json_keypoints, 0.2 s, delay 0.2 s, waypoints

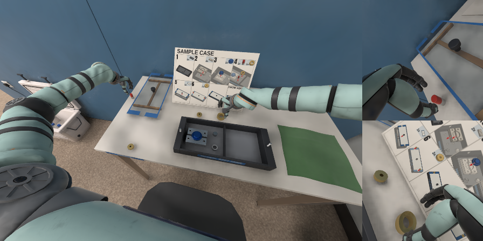R 573 -79 909, 0 0 -100, 91 41 0, 62, tips 13 2 105, 18 76 105, 4 76 105. L 600 480 925, 0 0 -100, -100 -6 0, 35, tips 13 -16 105, 18 -63 105, 4 -64 105. Base. Head 14 49. Camera 115 21 1399, 57 16 -81, 24 -97 -2
{"right": {"points": [573.6, -79.1, 1029.4, 536.2, -96.3, 909.5, 610.5, -62.5, 909.3], "thumb": [12.6, 2.3, 104.6], "index": [17.6, 76.5, 105.3], "middle": [3.6, 76.5, 105.1]}, "left": {"points": [600.8, 480.5, 1044.7, 572.6, 478.4, 924.8, 627.9, 481.5, 924.6], "thumb": [12.8, -15.6, 104.8], "index": [17.6, -63.4, 105.4], "middle": [3.7, -63.6, 105.5]}, "base": [0.0, 0.0, 0.000], "head": [0.249, 0.849]}

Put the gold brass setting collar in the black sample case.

{"right": {"points": [573.0, -77.6, 1025.3, 535.5, -94.3, 905.2, 611.2, -60.8, 905.4], "thumb": [12.8, 2.4, 104.4], "index": [17.6, 76.5, 105.8], "middle": [3.5, 76.7, 105.2]}, "left": {"points": [605.8, 485.8, 1034.7, 577.3, 484.1, 914.9, 632.3, 488.5, 914.5], "thumb": [12.5, -15.4, 104.4], "index": [17.7, -63.1, 105.4], "middle": [3.7, -63.8, 105.5]}, "base": [1.0, 0.2, 0.000]}
